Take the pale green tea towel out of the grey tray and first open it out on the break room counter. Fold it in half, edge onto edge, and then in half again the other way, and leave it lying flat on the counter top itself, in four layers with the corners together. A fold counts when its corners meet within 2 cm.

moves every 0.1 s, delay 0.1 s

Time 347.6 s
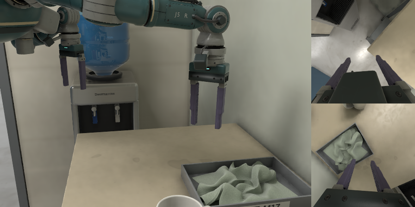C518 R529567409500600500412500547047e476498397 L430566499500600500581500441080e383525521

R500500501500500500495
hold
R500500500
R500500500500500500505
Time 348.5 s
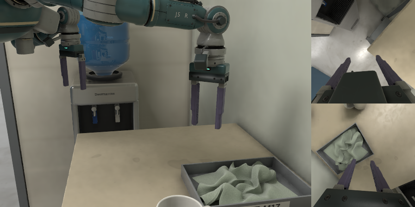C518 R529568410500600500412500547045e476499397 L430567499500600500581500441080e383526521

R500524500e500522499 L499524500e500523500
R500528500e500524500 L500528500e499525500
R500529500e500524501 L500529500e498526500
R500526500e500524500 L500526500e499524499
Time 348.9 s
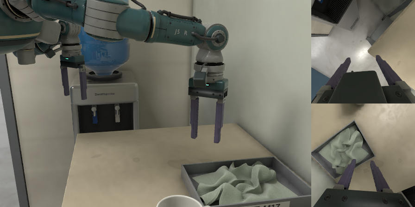C518 R529579409500600500412500547045e476508397 L430578499500600500581500441080e382536521

R501523500e500522500 L500522500e500522500
R500522500e500523499 L500522500e500522500
R500522500e499523499 L500521500e500522500
R500518500e499522499 L500518500e501521500
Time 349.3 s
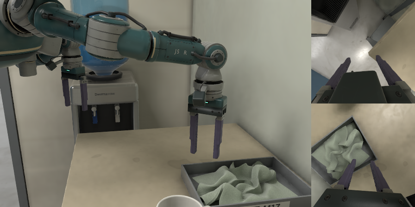C518 R529588410500600500412500547045e476518397 L429587499500600500581500441080e382545521

R500511500e499517498 L500510500e502515500
Re499508499
hold
L501501500
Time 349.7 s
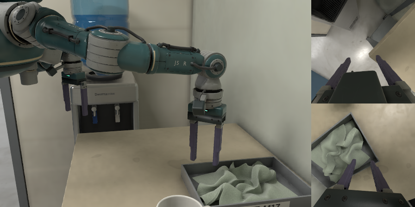C518 R529591410500600500412500547045e476522397 L430589499500600500581500441080e383549521

hold
L500501500
R500501500
R500503501500498500500
R501506501500497500500
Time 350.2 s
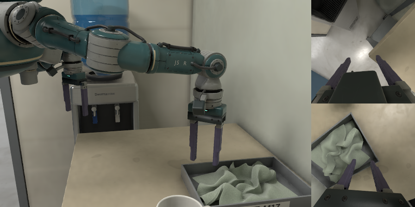C518 R529591410500600500412500547045e476522397 L430589499500600500581500441080e383549521

R501509502500496500500
R501511502500496500500
R501513503501495499500
R501514502500495499500
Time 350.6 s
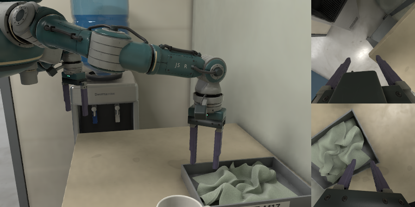C518 R529595410500600500409500542045e477522399 L430589499500600500581500441080e383549521

R500514501500495500500
R501513501500496500500e503503505
R501513500e502506505
R500513500500499500500e501508505
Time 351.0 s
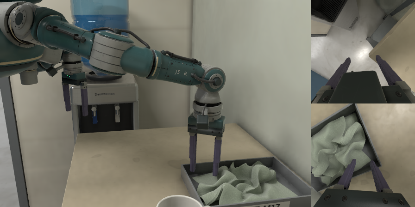C518 R530600411500600500407500536045e478524400 L430589499500600500581500441080e383549521

R500512501
R500510500
R500506500
hold
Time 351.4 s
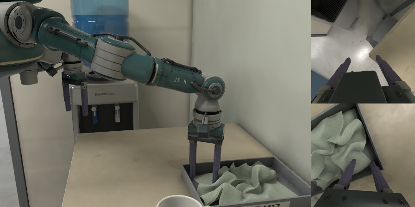C518 R530604411500600500407500536045e478526402 L430589499500600500581500441080e383549521

hold
hold
R498504499
R498505499
R498506498
